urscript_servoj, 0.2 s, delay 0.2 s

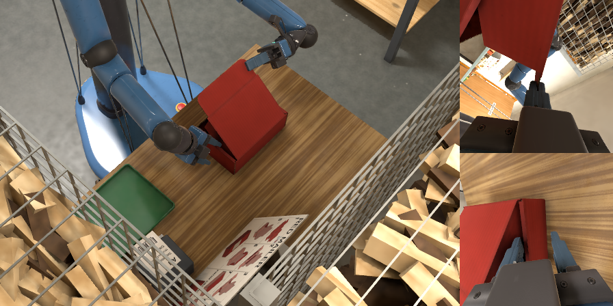R joints 10 8 87 34 -89 -12, 523 -166 862, 19 53 -83, 10 -85 -52, 50. L joints 10 13 61 92 -111 23, 450 71 971, -17 -98 13, 62 0 79, 2. Torso joints 747. Base. Camera 1130 -846 2503, -30 38 -87, 74 67 4
servoj([0.1713, 0.1411, 1.5122, 0.5899, -1.5449, -0.2037]) # right
rq_move(120) # right
servoj([0.1792, 0.2313, 1.0585, 1.6009, -1.9411, 0.4013]) # left
rq_move(250) # left
set_torso([0.747])
set_base([0.000, 0.000, 0.0000])

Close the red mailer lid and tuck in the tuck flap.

servoj([0.1673, 0.1487, 1.4681, 0.5827, -1.5180, -0.2181]) # right
servoj([0.1773, 0.2374, 1.0449, 1.6038, -1.9434, 0.3972]) # left
rq_move(255) # left
set_base([0.000, 0.000, 0.0004])
